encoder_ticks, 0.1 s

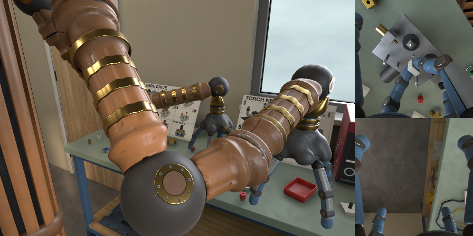R joints -77 -48 89 115 50 -105 29, 457 -561 207, 0 0 -100, 93 -38 0, 195, tips 0 -110 179, 109 0 179, 0 109 179, -109 0 179. L joints -32 27 -10 78 5 -104 64, 587 -168 105, 0 0 -100, -93 -38 0, 5, tips 0 13 178, 120 0 176, 0 -12 178, -115 0 177. Torso joints 581. Base. Camera -91 -793 606, 57 74 -35, 79 -61 -1
1169,1505,3059,3354,2616,848,2377,195,0,-110,179,109,0,179,0,109,179,-109,0,179,1681,2354,1938,2934,2100,860,2780,5,0,13,178,120,0,176,0,-12,178,-115,0,177,581,0,0,2048

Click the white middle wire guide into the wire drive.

1170,1505,3059,3354,2616,848,2377,195,0,-110,179,109,0,179,0,109,179,-109,0,179,1681,2350,1938,2931,2100,871,2779,0,0,-10,163,120,0,176,0,21,153,-116,0,177,581,0,0,2048
